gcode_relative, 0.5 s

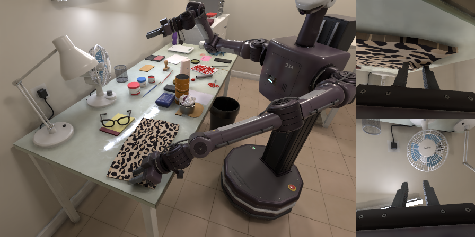R 616 -447 355, 87 -35 -34, 37 93 0, 30. L 853 124 17, 69 -37 -62, 45 89 -3, 28. Camera 878 604 631, -30 -74 -60, -93 37 1

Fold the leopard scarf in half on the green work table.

T1 G91 G1 X0.0 Y-0.1 Z0.0
T2 G91 G1 X-2.3 Y-5.1 Z0.4 A0.0 B-1.0 C0.1 S9.1
